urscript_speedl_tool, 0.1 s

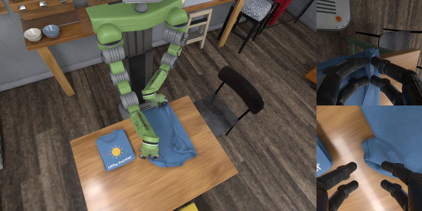R 17 1114 293, 0 100 0, 100 0 2, 40, tips 18 -28 147, 18 28 147, -18 28 147, -18 -28 147. L 116 1179 702, 47 85 23, 77 -52 37, 0, tips 18 9 145, 18 -7 143, -18 -7 143, -18 9 145. Base. Camera 1205, 6 86 50, 100 -6 0

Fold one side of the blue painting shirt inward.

speedl(in_tool([0.000, 0.000, 0.000, 0.00, 0.00, 0.00]), a=5) # right
rq_move(175) # right
set_thumb([0.000, 0.000, 0.000]) # right
set_index([0.000, 0.000, 0.000]) # right
set_middle([0.000, 0.000, 0.000]) # right
set_ring([0.000, 0.000, 0.000]) # right
speedl(in_tool([-0.001, 0.010, 0.004, 0.19, -0.02, -0.01]), a=5) # left
rq_move(255) # left
set_thumb([0.000, 0.000, 0.000]) # left
set_index([0.000, 0.000, 0.000]) # left
set_middle([0.000, 0.000, 0.000]) # left
set_ring([0.000, 0.000, 0.000]) # left
set_base([0.000, 0.000, 0.00])
